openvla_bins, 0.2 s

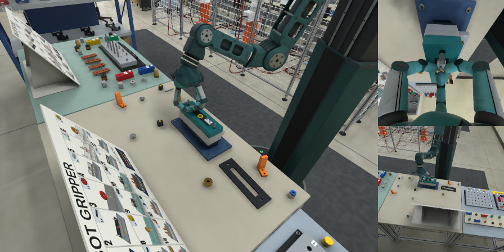R 25 -53 724, 23 89 38, 97 -25 2, 10, tips 0 -17 137, 14 8 137, -5 3 131. Base. Camera 551, 4 -73 -68

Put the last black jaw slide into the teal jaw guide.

128 128 128 128 128 128 0 128 125 130 131 133 131 128 128 128 128 128 128
